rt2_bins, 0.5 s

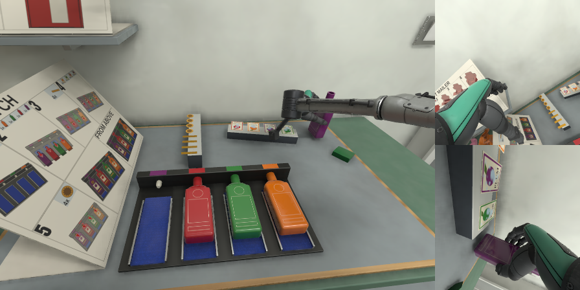R 720 -406 91, 5 -89 -46, 100 6 -1, 52, tips 17 13 124, 20 80 125, 4 79 125, -13 79 121, -28 78 109. L 561 80 482, 22 0 -98, -98 0 -22, 96, tips 15 12 123, 21 -106 124, 4 -106 125, -13 -107 122, -28 -104 102. Base. Head -6 29. Camera 156 -9 421, 79 -9 -60, -10 -99 1

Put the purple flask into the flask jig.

0 122 137 184 132 132 133 157 127 128 128 128 128 128 128 128 128 128 128 128 127 127 128 128 128 128 128 128 128 0 128 128 128 128 128 128 128 128 128 128 128 128 128 128 128 128 128 128 128 128
